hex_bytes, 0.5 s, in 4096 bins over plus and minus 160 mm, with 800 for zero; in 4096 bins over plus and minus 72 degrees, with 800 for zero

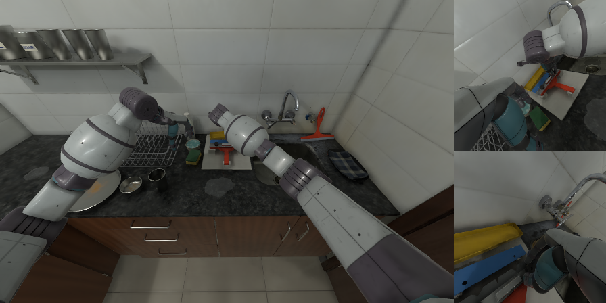R 51 571 712, -1 100 -1, 85 1 52, 20, tips 22 40 152, 33 79 154, 9 82 154. L -208 428 548, 0 100 0, -42 0 -91, 87, tips 22 -5 153, 30 -111 155, 6 -112 154. Base. Head 0 42. Camera 645, 0 67 74, 100 0 0

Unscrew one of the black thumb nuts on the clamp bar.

7F980E8027FC7FB630F8180181E8008047D97F58017EB7F780080080080080080044E800800800800800800800800800800800800800800
